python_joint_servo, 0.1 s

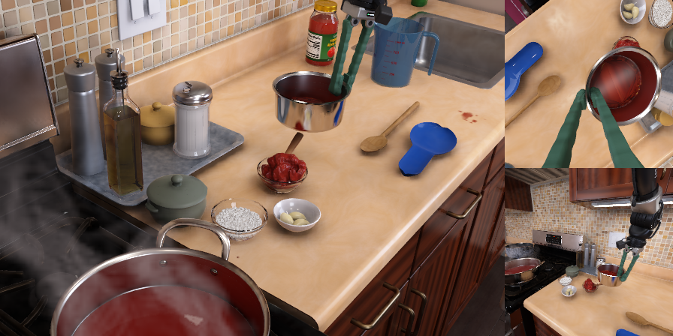R joints 16 36 1 95 14 47 1, 588 -97 1065, 7 17 -98, 41 89 18, 4. Torso joints 305. Camera 73 902 1559, 49 -69 -53, -79 -60 5
arm.servo_j([0.276, 0.628, 0.022, 1.663, 0.239, 0.829, 0.010])
arm.gripper.move(0.004)
torso.move(0.305)

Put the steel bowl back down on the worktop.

arm.servo_j([0.297, 0.694, 0.001, 1.573, 0.258, 0.835, 0.047])
arm.gripper.move(0.000)
